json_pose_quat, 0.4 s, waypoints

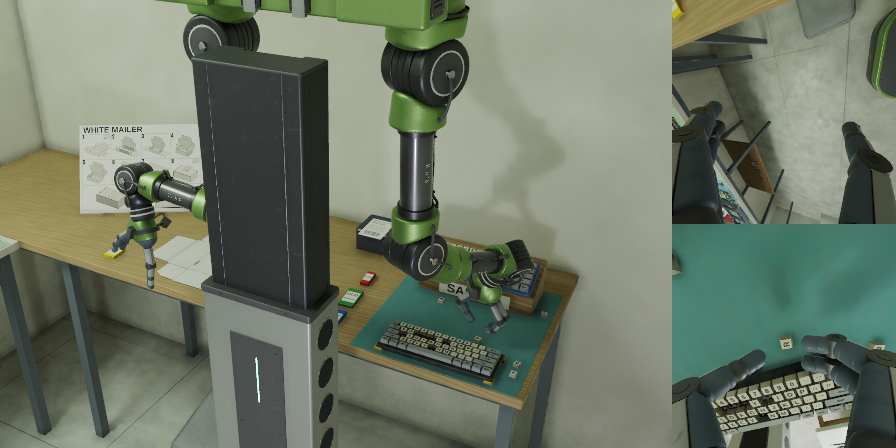R 385 -291 842, 0 0 -100, -25 -97 0, 34, tips 0 -26 130, 12 25 131, -12 25 131. L 46 524 976, -4 36 -93, -27 -90 -33, 126, tips 0 75 145, 12 -74 147, -12 -74 147. Base. Camera -1126 -686 1933, 78 42 -47, 47 -88 0
{"right": {"position": [0.385, -0.291, 0.842], "rotation": [0.000, 0.992, -0.126, -0.001], "gripper": 0.034, "thumb": [0.000, -0.026, 0.130], "index": [0.012, 0.025, 0.131], "middle": [-0.012, 0.025, 0.131]}, "left": {"position": [0.046, 0.524, 0.976], "rotation": [0.177, -0.974, 0.133, 0.043], "gripper": 0.126, "thumb": [0.000, 0.075, 0.145], "index": [0.012, -0.074, 0.147], "middle": [-0.012, -0.074, 0.147]}, "base": [0.000, 0.000, 0.000]}

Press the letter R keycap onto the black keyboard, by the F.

{"right": {"position": [0.377, -0.289, 0.816], "gripper": 0.030, "thumb": [0.000, -0.024, 0.129], "index": [0.012, 0.023, 0.130], "middle": [-0.012, 0.022, 0.130]}, "left": {"position": [0.047, 0.524, 0.976], "rotation": [0.176, -0.974, 0.138, 0.042]}}
